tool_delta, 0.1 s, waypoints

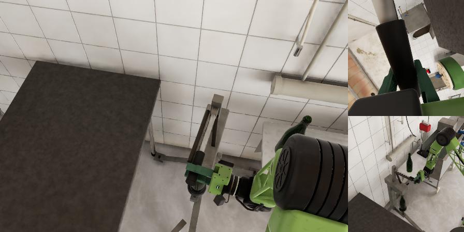R 39 888 345, -94 0 33, -6 98 -17, 34. Base. Camera 1342, 0 85 53, 100 0 0

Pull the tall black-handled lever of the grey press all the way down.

R503516500499500493466 B500501500
